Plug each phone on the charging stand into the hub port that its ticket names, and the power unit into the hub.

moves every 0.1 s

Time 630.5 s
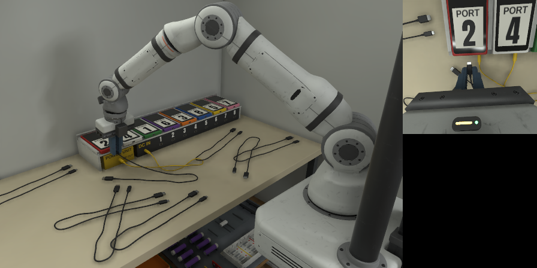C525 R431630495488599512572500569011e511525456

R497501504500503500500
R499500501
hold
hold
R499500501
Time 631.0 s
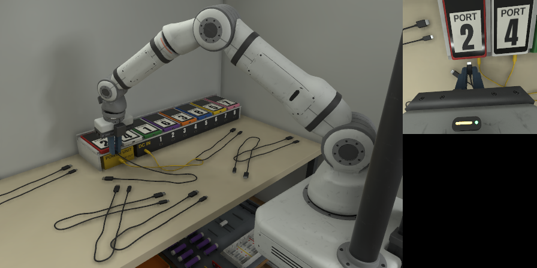C525 R430630496489599512575500566011e511526456

R499500503
R498501505
hold
R499500502
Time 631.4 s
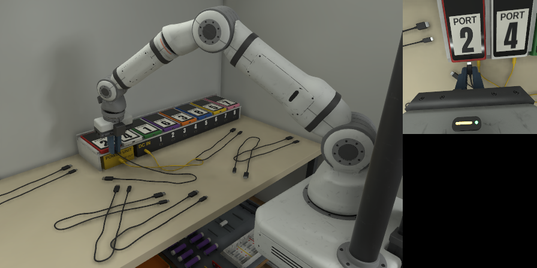C525 R429631497489599512575500566011e510527457

R500500502501500501500
R499500502
R499499502
R498499502
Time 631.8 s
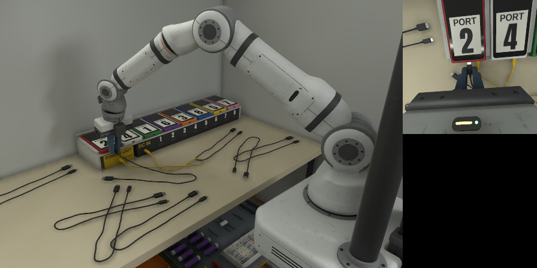C525 R429631498488598513575501566011e510527457

R498499502500500500500
R498499502
hold
R497500503
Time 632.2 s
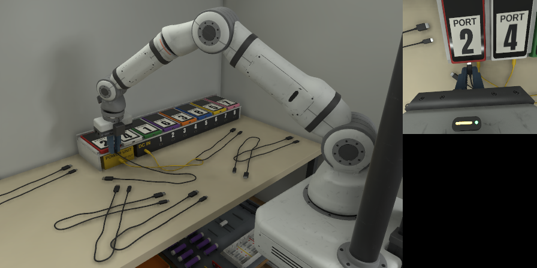C525 R429630498489599512575500566011e510528457

hold
R496500503
hold
R496500504
